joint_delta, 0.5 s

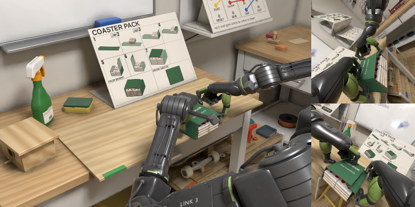R joints 86 52 -95 119 36 -44 76, 516 -88 48, 24 32 -92, 90 28 33, 31, tips 16 15 107, 16 78 107, 6 44 74, -10 40 66, -21 39 60. L joints 47 29 -44 110 54 -56 -4, 514 2 53, 34 -30 -89, -44 79 -43, 31, tips 16 -15 107, 16 -78 108, 6 -43 74, -10 -40 66, -22 -39 60. Torso joints 280. Base. Camera -166 672 615, 69 -55 -47, -62 -78 0

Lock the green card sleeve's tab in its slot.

R498492498496502497499500t500500500i499499501m500500499r500500499l500500501 L477487514537403451625501t501500500i500501500m500500500r500500500l500500500 B500500500
